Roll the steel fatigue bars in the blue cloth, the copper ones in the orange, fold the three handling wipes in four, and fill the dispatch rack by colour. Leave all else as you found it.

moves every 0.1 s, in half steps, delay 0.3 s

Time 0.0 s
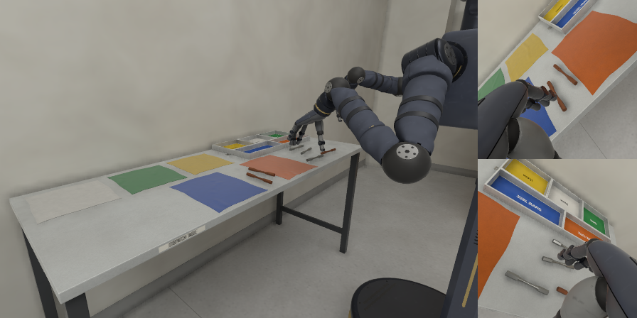C516 R607543572500600500442500582096t515488623i521606624m504606625r487607622l472604602e695507586 L562555483500600500558500418096t515512623i521394624m504394625r487393622l472396602e594543394

hold
B500500502
B500500509
B501500518
B501500527
L499500498 B501500535
R498500497 B501500543
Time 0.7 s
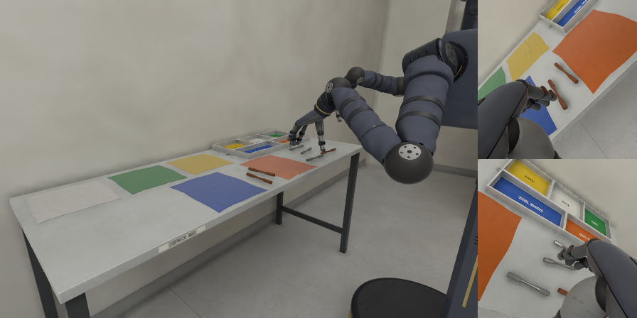C516 R606543571500600500441500581096t515488623i521606624m504606625r487607622l472604602e694507586 L562554481500600500559500419096t515512623i521394624m504394625r487393622l472396602e595543393

L500500497 B501500550
B502500556
B502500563
B502500568
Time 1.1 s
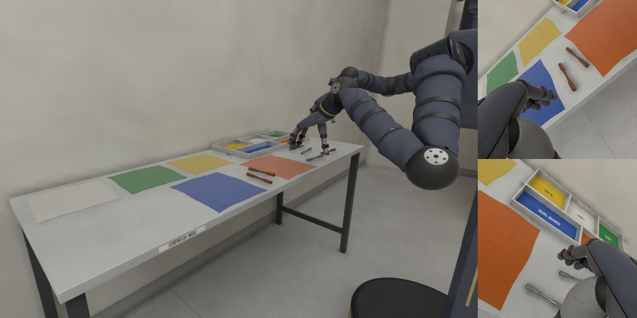C516 R594543561500600500432500573096t515488623i521606624m504606625r487607622l472604602e681507587 L560554467500600500568500427096t515512623i521394624m504394625r487393622l472396602e602543385

L500500497 B502500573
B502500576
B502500580
R499500498 B503500581
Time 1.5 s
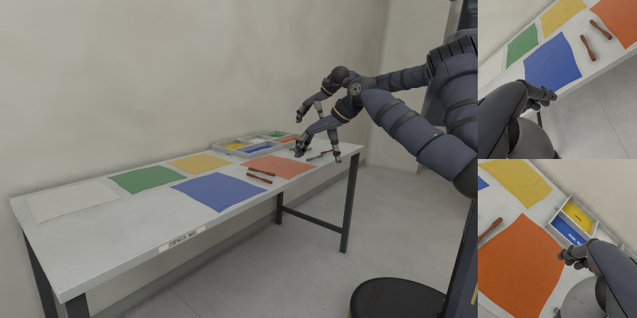C516 R576543542500600500419500559096t515488623i521606624m504606625r487607622l472604602e657507584 L561555443500600500581500441096t515512623i521394624m504394625r487393622l472396602e618543371

B503500582
R500500500 B503500583
B502500582
B502500580
